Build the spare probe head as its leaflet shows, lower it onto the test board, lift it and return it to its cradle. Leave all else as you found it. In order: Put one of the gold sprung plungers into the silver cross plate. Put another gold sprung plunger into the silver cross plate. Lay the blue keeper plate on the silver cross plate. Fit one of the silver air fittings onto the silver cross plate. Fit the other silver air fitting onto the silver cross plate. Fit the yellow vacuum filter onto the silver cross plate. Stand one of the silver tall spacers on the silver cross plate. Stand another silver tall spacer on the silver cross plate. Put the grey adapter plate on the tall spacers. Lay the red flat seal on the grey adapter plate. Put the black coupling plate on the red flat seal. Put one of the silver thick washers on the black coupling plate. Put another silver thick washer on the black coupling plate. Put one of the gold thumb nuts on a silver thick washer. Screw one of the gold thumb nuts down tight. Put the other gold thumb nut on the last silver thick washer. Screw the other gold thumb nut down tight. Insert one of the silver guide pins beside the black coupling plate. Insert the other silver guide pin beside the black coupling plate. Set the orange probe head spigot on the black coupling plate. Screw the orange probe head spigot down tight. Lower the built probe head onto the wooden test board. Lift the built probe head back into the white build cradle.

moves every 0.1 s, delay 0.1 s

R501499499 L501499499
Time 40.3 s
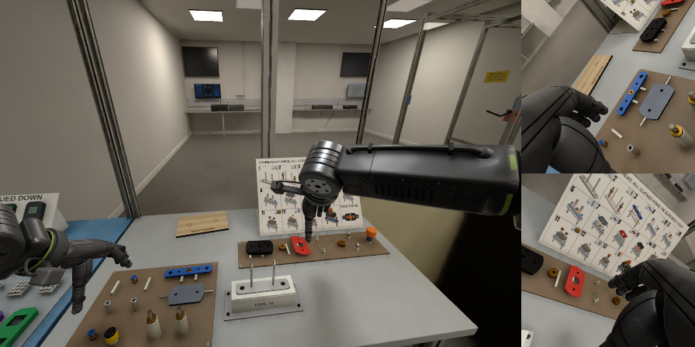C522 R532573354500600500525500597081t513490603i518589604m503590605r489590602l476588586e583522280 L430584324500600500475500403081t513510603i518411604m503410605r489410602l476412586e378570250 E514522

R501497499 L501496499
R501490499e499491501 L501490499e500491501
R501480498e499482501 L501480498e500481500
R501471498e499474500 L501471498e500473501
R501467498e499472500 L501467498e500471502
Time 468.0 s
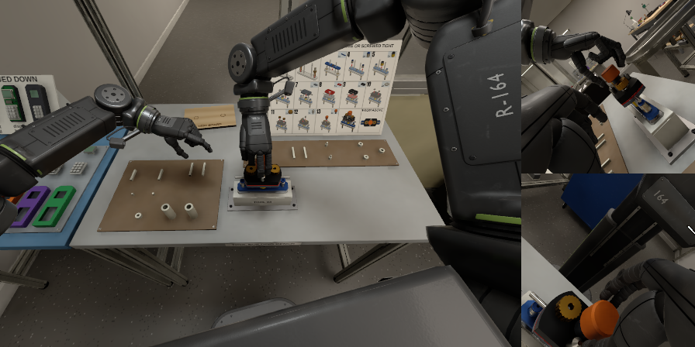C554 R505594328500600500510500401042t513511605i520566605m505566605r492534556l482533550e551512315 L463601343543590494411543512046t512501603i513421603m505464562r492467555l482468550e401565281 E487553

hold
Rt500503500i500498500m500498500
R500499498500501499500t500505500i500495500m500495500
Rt500505500m500495500
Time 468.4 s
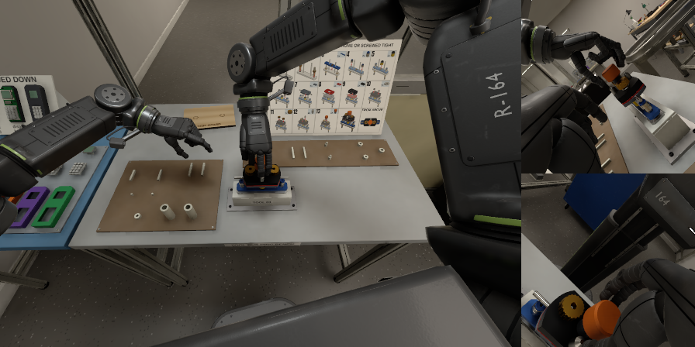C554 R505594328500600500511500401042t513512605i520566605m505566605r492534556l482533550e550512315 L463601342543590494411543512046t512501603i513421603m505464562r492467555l482468550e400564281 E487553

R501499499500502500500t500505500i500495500m500495500
R501499499500504500500t500505500i500495500m500495500e506505504
R501499499500508500500t500505500m500496500e511507505
R501500499500515500500t500503499i500499499m500498499e520510506
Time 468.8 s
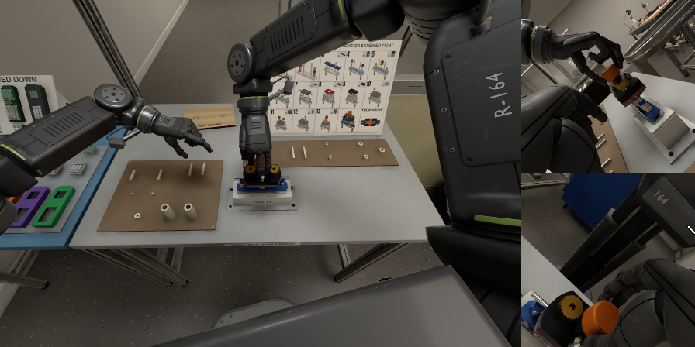C554 R505594328500600500509500400031t513517605i520560605m505561605r492534556l482533550e551512315 L463601342543590494411543512046t512501603i513421603m505464562r492467555l482468550e401564281 E487553

R501500499500525500500t501511497i499495499m500495498r500500498l500500499e530514507
R501500499500541500500t502519495i499492498m500492497l500500498e549519506
R502500499500556500500t503521494i498490498m500491497r500500497e565523503
R502499499500567500500t503521494i498489498m499490497l501500498e574525496
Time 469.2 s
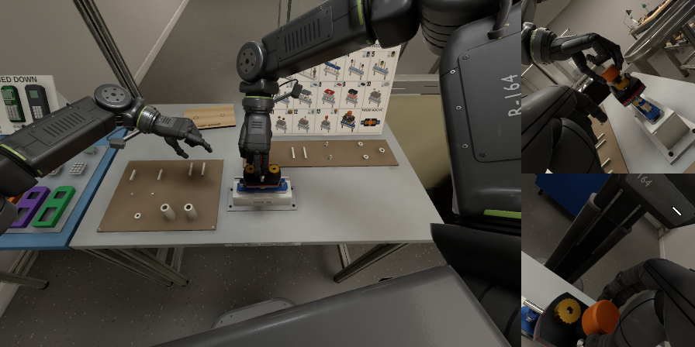C554 R505594328501600500485500401028t512519604i520559605m505559605r492534554l482533549e560515317 L463601342543590494411543512046t512501603i513421603m505464562r492467555l482468550e401564281 E487553

R502499499500572500500r500500498l501501498e574524489
R502499499501574501500i499489497r500500498e567520483
R501499499501574501500m500489496r500500498l500500498e556510479
R501499500501573501500e538493477
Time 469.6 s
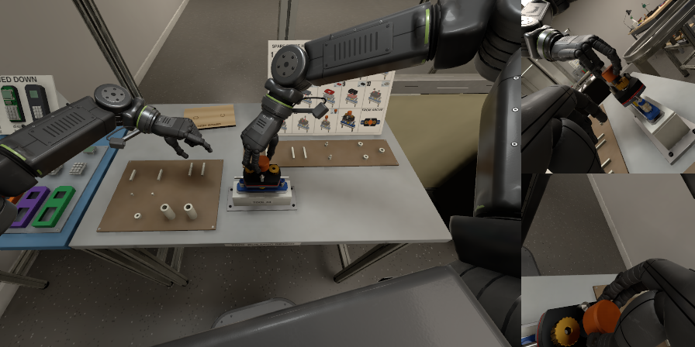C554 R505594328502600500421502439027t512520604i520559605m504559605r492534552l483533546e582522314 L463601342543590494411543512046t512501603i513421603m505464562r492467555l482468550e400564281 E487553

R500499499501571502500t504519495m500489497r500500498l500500498
R500499499501560502500e484445476
R501499497500548502500e478452481
R501499497499539501500m500490497r500501498l500501499e490480492
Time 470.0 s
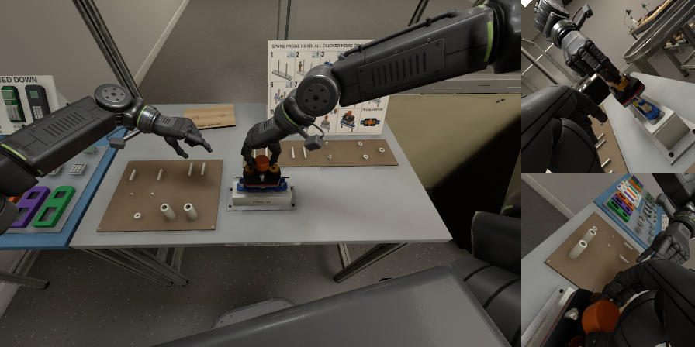C554 R505594329501600500401501514027t513520604i521559605m505559605r492534550l482533544e588514307 L463601343543590494411543512046t512501603i513421603m505464562r492467555l482468550e400565281 E487553

R501499497500535500500e504506502
R501500498500542500500t502518495i498490498m500491497e512530514
R501499499501555500500i498491498m500492497r500501499l500501499e505542523
R501499500501566500500t502517495
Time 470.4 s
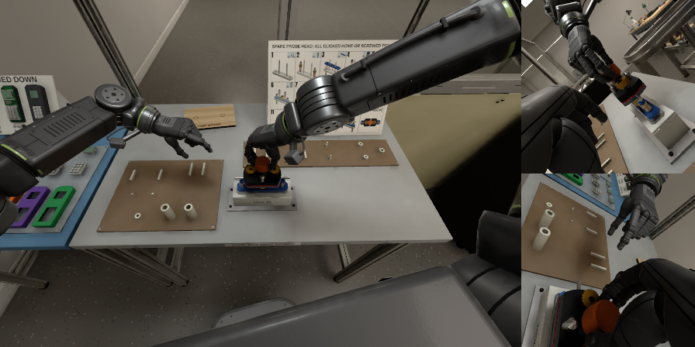C554 R505594328501600498415502553027t513519604i521559605m505558605r492534548l482534543e588511305 L463601343543590494411543512046t512501603i513421603m505464562r492467555l482468550e401565281 E487553

R500499501502573500500t502516496e457510526
R500499500502574499500e431480516
R500499499502574499500t502518495i498490497m500491497r499501499e412457501
R500499499501574498500e403448486
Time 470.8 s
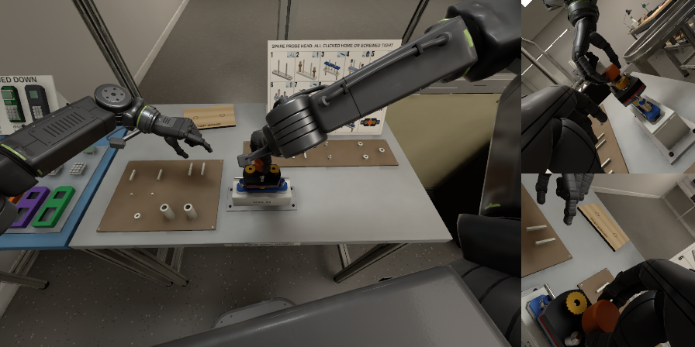C554 R505594328500600498475502597027t513519604i520559605m505559605r492535547l482535543e579517313 L463601342542590494410543512046t512501603i513421603m505464562r492467555l482468550e400564281 E487553

R501498499501574498500e407456479
R501498499501575498500t503520494i499490498e416470476
R501498499501575498500t503521494m500491497e429484480
R501498499501575498500e440495484
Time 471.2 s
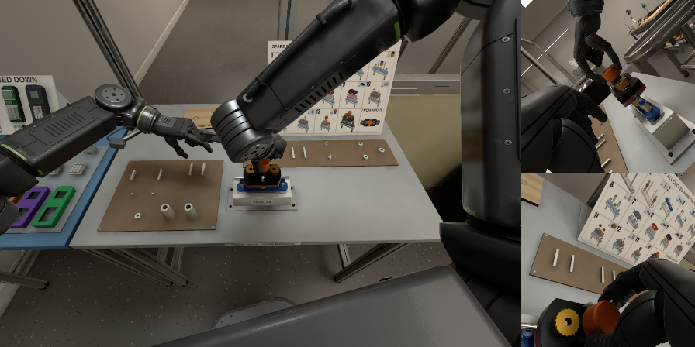C554 R505595329499600499562501579027t513519604i520558605m505558605r491536547l482535543e546501307 L463601343543590494411543512046t512501603i513421603m505464562r492467555l482468550e401565281 E487553

R501498499500574499500e455505493
R500498498500567499500t503520494e466508496
R500498498500556499500e473507496
R500498498500539499500t503518495i499491497m500492497e480504496
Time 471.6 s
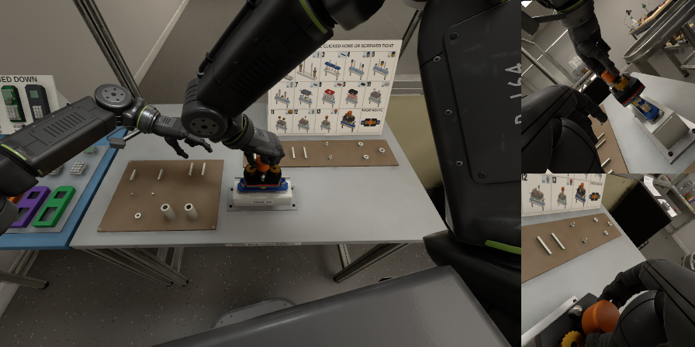C554 R505594329500600500598500519027t512519604i520558605m505558605r491536547l482535543e535502304 L463601343543590494411543512046t512501603i513421603m505464562r492467555l482468550e401564281 E487553

R500498498500522500500t503517496i499491498
hold
hold
hold
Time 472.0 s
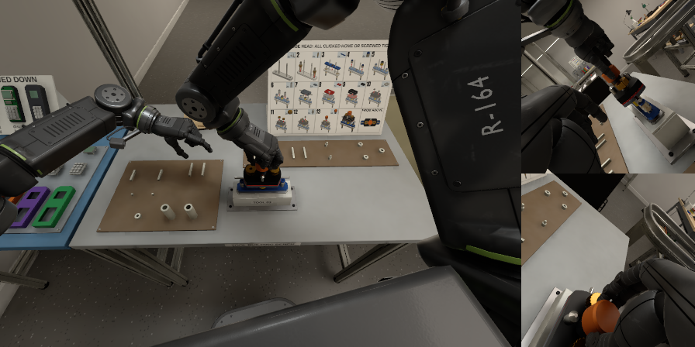C554 R505594328500600500599500485027t513519604i520559605m505559605r491536547l482535543e530502303 L463601342543590494411543512046t512501603i513421603m505464562r492467555l482468550e401564281 E487553

Rt503515496i498492498m500493498
R501499499499497500500t501507499i499496499m500496499
R501499499499493500500t500499500i501500500m500500499
R501499499500483500500i500501500m500501500e508502505
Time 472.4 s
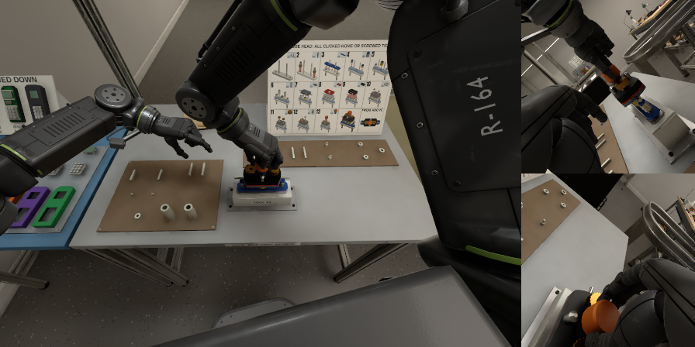C554 R505594328500600500599500485027t513519604i520559605m505559605r491536547l482535543e530502303 L463601342543590494411543512046t512501603i513421603m505464562r492467555l482468550e401564281 E487553

R501499499500472500500t500499500i500502500m500502500e514501506
R501500499500457500500t500498500i500502500m500502500
R501500499500444500500t499497500i500503500m500503500
R501499499500435501500t499494500i500506500m500506500r500500501l500499501
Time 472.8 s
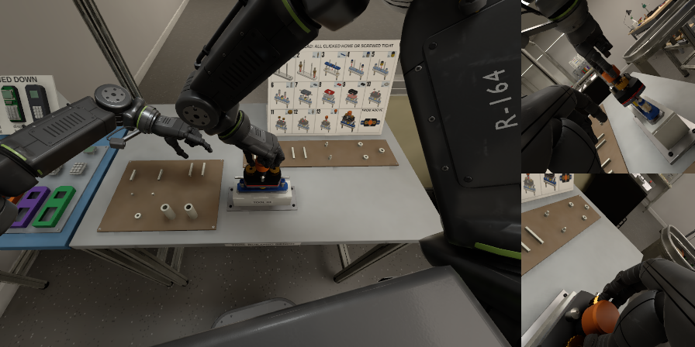C554 R505594329500600499599500512032t513517605i520561606m505561605r491536547l482535543e534502304 L463601342543590494411543512046t512501603i513421603m505464562r492467555l482468550e401565281 E487553

R501499498500431501500t500495500m500505500r500498505l500498505e532487496
R501499498500429501500t500497500i499503500m500503500r500499504l500499504e548497508
R501500498500429500500r501498504e559505513
R501500499500429501500r501498503l501499502e569514517
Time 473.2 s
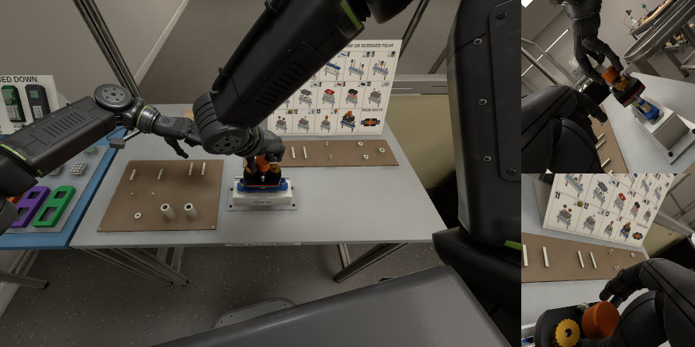C554 R505594329500600499565500576043t513512605i520567606m505567605r491534550l482533546e543498303 L463601343543590494411543512046t512501603i513421603m505464562r492467555l482468550e401564281 E487553

R501500498500430501500l501499503e584531520
R500499498500430501500r500500502e597550522
R501499498500430501500e600565516
R503499500500430501500l500500501e591565505
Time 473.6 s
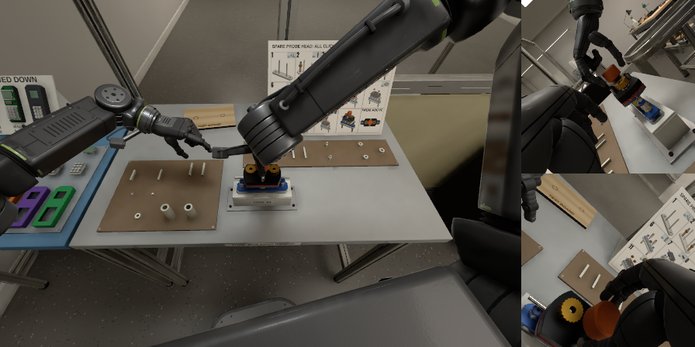C554 R504594328501600498491502600043t513511605i520567606m505567605r492533553l482533549e567505309 L463601343543590494411543512046t512501603i513421603m505464562r492467555l482468550e401564281 E487553

R504500501500430501500r500500501e574557495
R503501501500433502500r500500501e551539491
R502500501500437502500
R500499501500440503500e521532499
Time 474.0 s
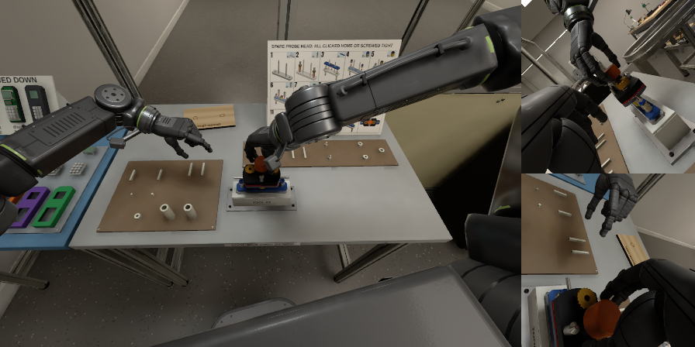C554 R505595328503600499424503564043t513511605i520567606m505567605r492533555l482533550e592523309 L463601342542590494410543512046t512501603i513421603m505464562r492467555l482468550e400564281 E487553

R499498502500441503500e512542507
R499499501499439503500
R500500500498435502500
R500499499498435502500
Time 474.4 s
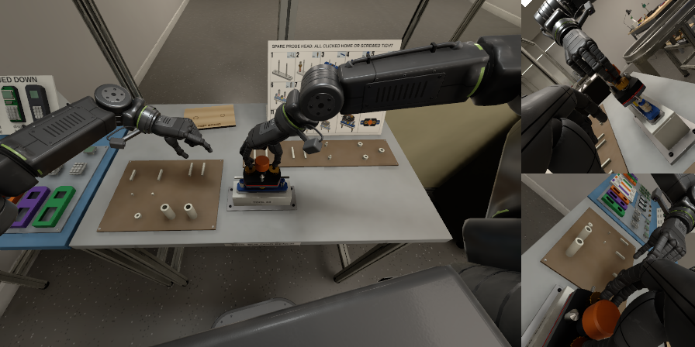C554 R505594329502600501400502494043t513511605i520567606m505567605r492533555l482533550e596537312 L463601343542590494410543512046t512501603i513421603m505464562r492467555l482468550e400564281 E487553

R499499498498442502500e471521521
R498499498498456502500e471507517
R499499497499474501500
R500499498499488500500
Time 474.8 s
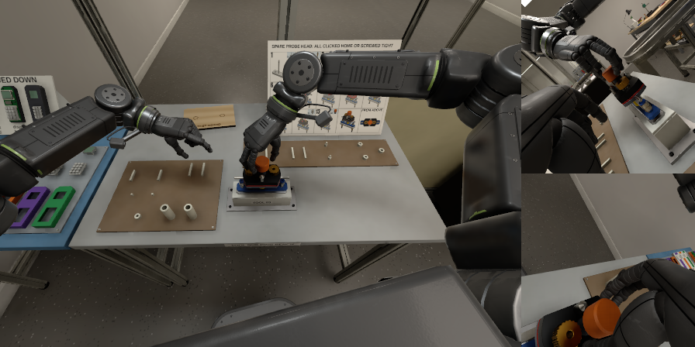C554 R505594329500600500419500441043t513511605i520567606m505567605r492533555l482533550e590542316 L463601342542590494410543512046t512501603i513421603m505464562r492467555l482468550e400564281 E487553

hold
hold
hold
hold
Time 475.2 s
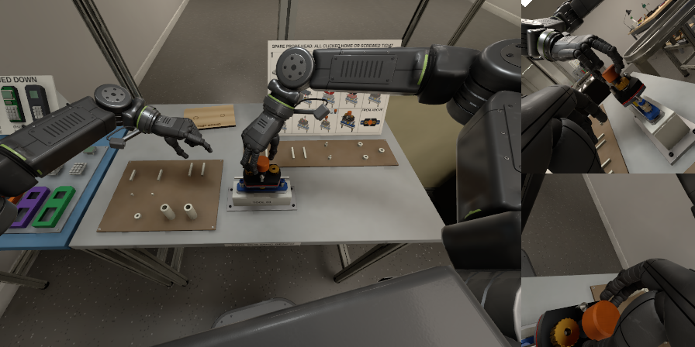C554 R505594328500600499426499433043t513511605i520567606m505567605r492533555l482533550e587541317 L463601342543590494410543512046t512501603i513421603m505464562r492467555l482468550e400564281 E487553

hold
R500500499
R499501499
hold
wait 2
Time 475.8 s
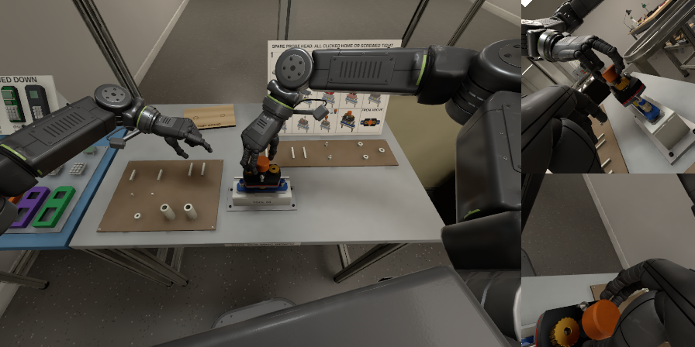C554 R505595329500600499426500433043t513511605i520567606m505567605r492533555l482533550e587541317 L463601342543590494411543512046t512501603i513421603m505464562r492467555l482468550e400564281 E487553

Rt500502500i500498500m500498500
Rt500505500i500495500m500495500
Rt500505500
Rt500505500i500494500m500495500
Rt500505500i500494500m500495500
Rt500505500m500495500
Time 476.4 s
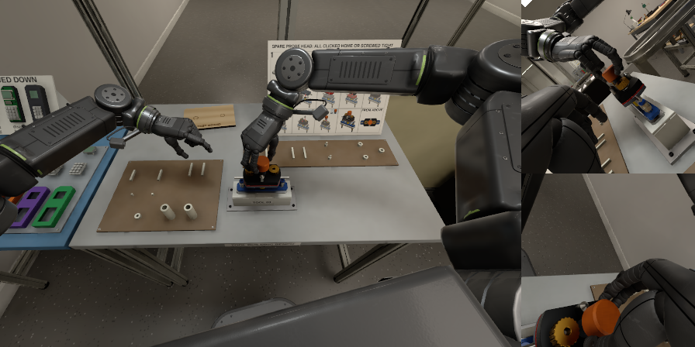C554 R505595328500600499426500433033t513516605i520562606m505562605r492533555l482533550e587541318 L463601342543590494411543512046t512501603i513421603m505464562r492467555l482468550e400564281 E487553

Rt500503499i500497499m500499499
Rt501517495i499491497m500493497r500501499l500500499
Rt503528490i498486495m500488495r500500498l501500498
Rt503530489i498485495m500487495r500500497
Ri498483495m500486495l501500498
Rr500500498l500500498
Rt502527491i499484496m499487496r500500498l500500498
Rt502524492i499487496m499489496r500500498l500500498
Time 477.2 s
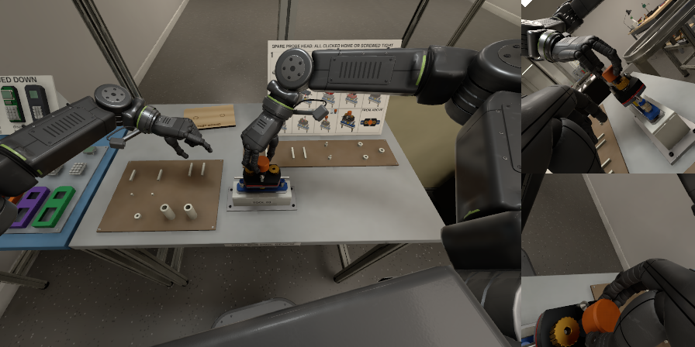C554 R505595328500600499426500433026t513519604i520558605m505558605r492533551l483533546e587541317 L463601342543590494411543512046t512501603i513421603m505464562r492467555l482468550e400564281 E487553

Rt501520494i499489497m499491497r499500498l500500498
Rl501499500
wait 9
R501499499500506500500
R501499499501513500500
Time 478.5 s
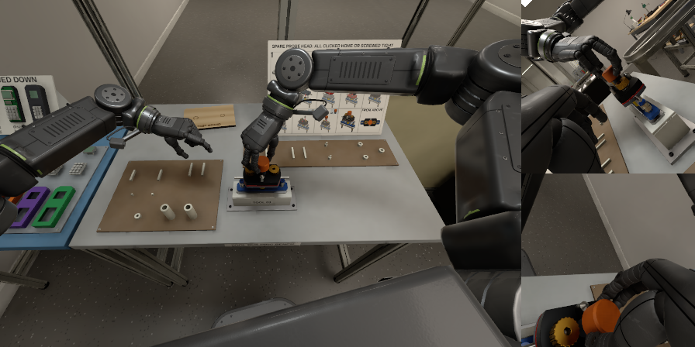C554 R505595328500600499426500433027t513519604i521559605m505558605r492533550l483532546e587541317 L463601342543590494411543512046t512501603i513421603m505464562r492467555l482468550e400564281 E487553

R501499499501524500500
R500499499501533500500
R500499499500538500500e519488487
R500499499500539500500
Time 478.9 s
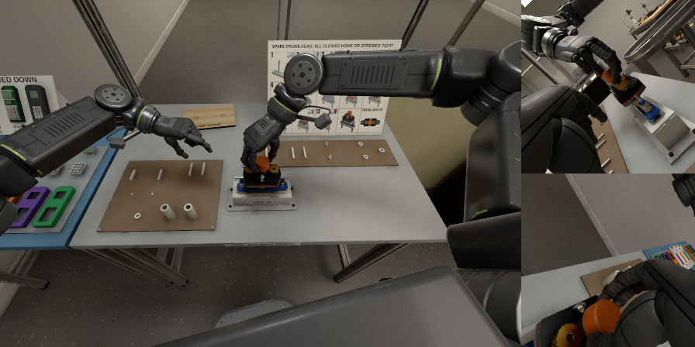C554 R505595329501600500408500460027t512519604i521558605m505558605r492533550l483532546e593539314 L463601342543590494411543512046t512501603i513421603m505464562r492467555l482468550e400565281 E487553

R500499499500538500500
R500499499500538500500
R500499499500541500500e505474489
R500499498500544500500e502476491
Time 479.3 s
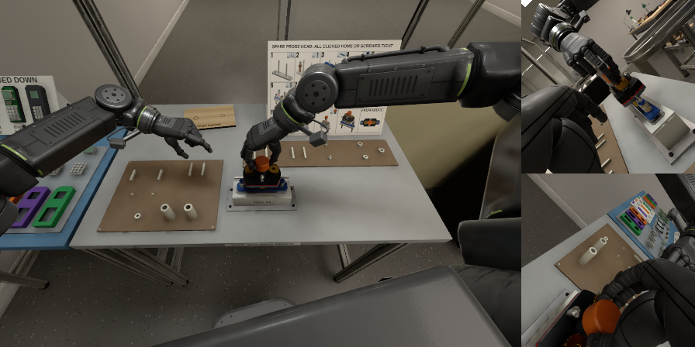C554 R505595329501600500400501497027t512519604i521558605m505558605r492533550l483532546e596535311 L463602343543590494411543512046t512501603i513421603m505464562r492467555l482468550e400565281 E487553

R500499498500542501500
R500498498500537501500e499493498
R500498499500530501500
R500498500500524500500
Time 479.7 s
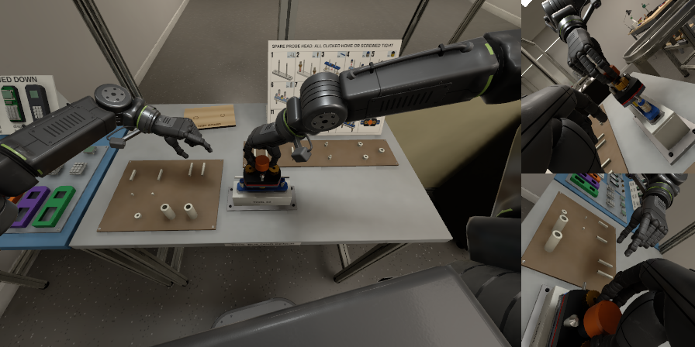C554 R505595328500600499408501540026t507520604i521558605m505559605r492533550l483532546e597529309 L463601343543590494411543512046t512501603i513421603m505464562r492467555l482468550e400564281 E487553

R500499500501516500500
hold
hold
hold
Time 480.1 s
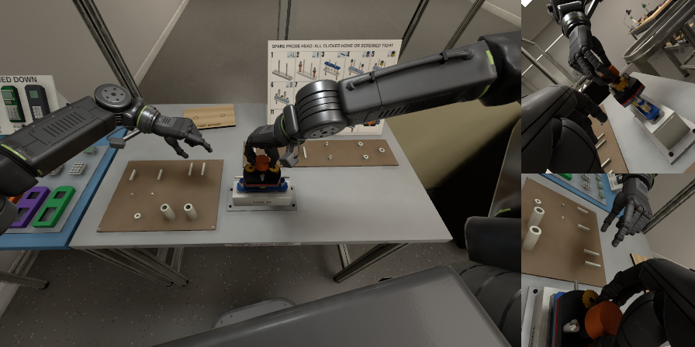C554 R505595329500600500417500555025t505520603i521557605m505560605r492533550l483532546e596529309 L463601342543590494411543512046t512501603i513421603m505464562r492467555l482468550e400564281 E487553

R501498499
hold
Rt505510499i499495499m500495499l499500500
Rt500499500i500499500m500499500l500500501
Ri500501500m500501500l501500500
R501499499t500499500i500502500m500501500l501500500
Rt500498500i500502500m500502500
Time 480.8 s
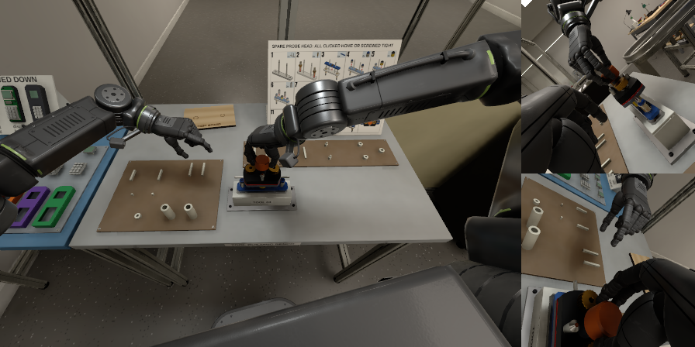C554 R505594329500600500417500555029t504519604i522558605m505562606r491533550l483532546e596529309 L463601343543590494411543512046t512501603i513421603m505464562r492467555l482468550e400564281 E487553

Rt500497500i500503500m500502500
Rt503491500i499508500m500508500r500500502l500500501
Rt506491501i498509500
Rt506493501r500501504l500501503
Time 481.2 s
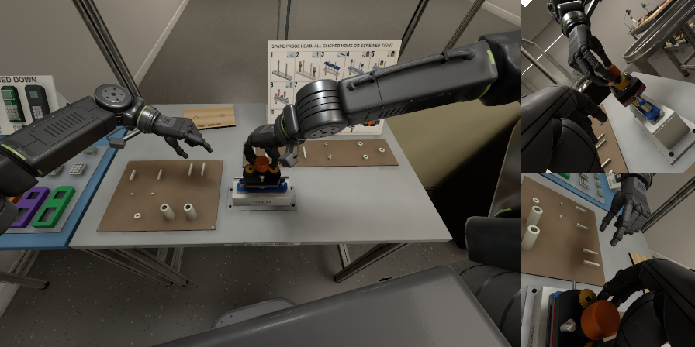C554 R505594329500600500417500556039t506513604i522564605m505566606r491533550l482532546e596529309 L463601343543590494410543512046t512501603i513421603m505464562r492467555l482468550e400564281 E487553

Rt505497500
Rr500501503l500501502
Rt502500500r500500502
Rl500500501
Rr500500501
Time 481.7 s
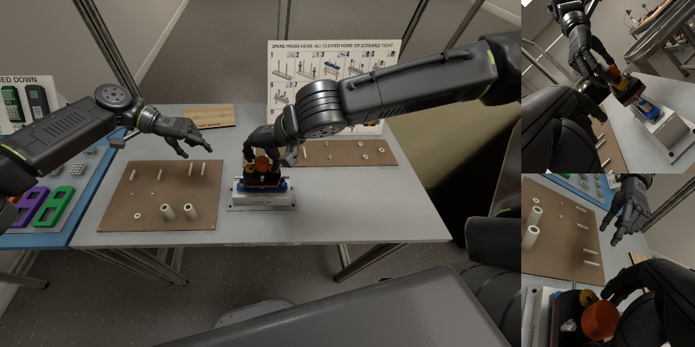C554 R505594329500600500417500556048t512509604i520569605m505570606r492534555l482533549e596529309 L463601343543590494410543512046t512501603i513421603m505464562r492467555l482468550e400564281 E487553

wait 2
Rt500506500i500494500m500494499
Rt500511500i500489500m500488499
Rt500512500i500489500m500488500
Rt501509499i499496499m500496499
Rt502520495i499492498m500492497r500500498l501501498
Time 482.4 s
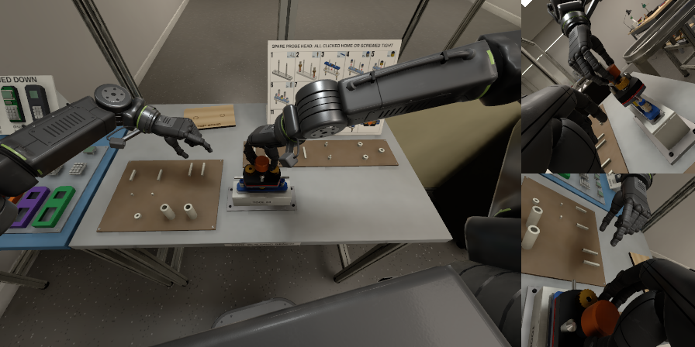C554 R505594329500600500417500556031t512517605i520560605m505560605r492534555l482533550e596529309 L463601343543590494410543512046t512501603i513421603m505464562r492467555l482468550e400564281 E487553

Rt503532488i498486496m499487494
Rt504534486i498483495m499485494r500500497
Rt503534486i498482495m499483494l500500498
Rr500500498
Rt503531487m500485494r500500498l500500498
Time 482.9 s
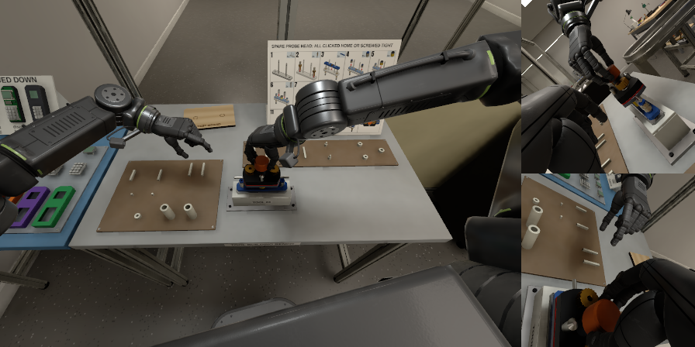C554 R505595329500600500417500556026t513520604i520559605m504558604r492534552l482533547e596529309 L463601343542590494410543512046t512501603i513421603m505464562r492467555l482468550e400564281 E487553

Rt502527490i498486496m501488495r500500498l500500498
Rt501521493i499490497m501491497r500500498
Rt501519495i499491498m501492498l501498500
hold
Rm500492497
Rt501520494r500501499l501500500
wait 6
R500500499500505500500
R500500499500510500500
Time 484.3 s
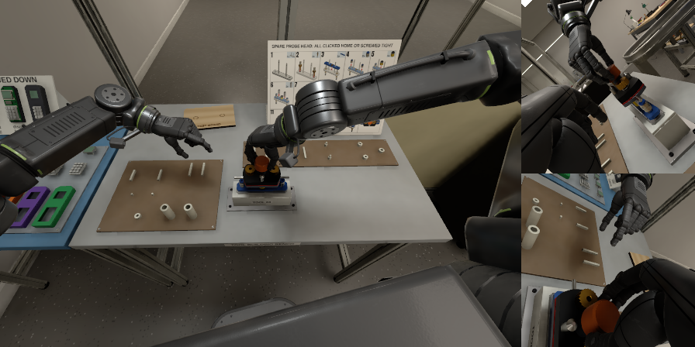C554 R505594329500600500417500556027t513519604i520559605m505558605r492535549l483532545e596529309 L463601343543590494410543512046t512501603i513421603m505464562r492467555l482468550e400564281 E487553

R500500498500516500500
R499499499500521500500
R500499499500524500500
R500499500500524500500e484495508
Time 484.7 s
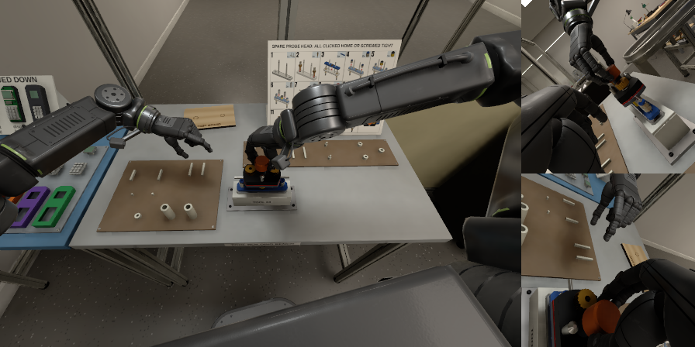C554 R505595329500600500426500567027t510520604i520559605m506559605r492535549l483532545e595529310 L463601343543590494411543512046t512501603i513421603m505464562r492467555l482468550e400564281 E487553

R500500499500522500500
R501500499500518500500
R501499499500513500500
hold
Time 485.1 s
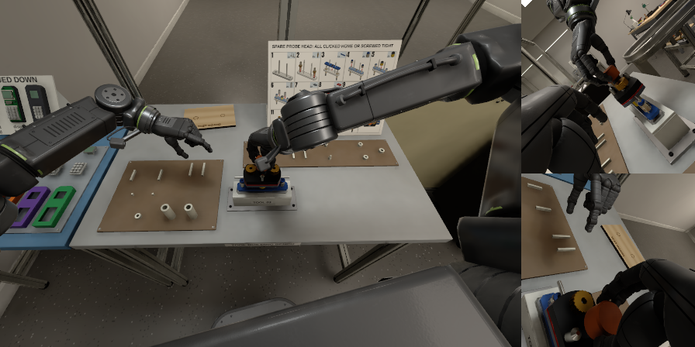C554 R505595329500600499445500583026t505521603i521558605m506560605r492535549l483532545e591528313 L463601343543590494411543512046t512501603i513421603m505464562r492467555l482468550e401565281 E487553

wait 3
Rt508515497i498494499m499492498l499500500
Rt503506499i499498499m500497499l499500500
Rt500499500i500501500m500501500l501500500
Rt500499500i500501500l501500500
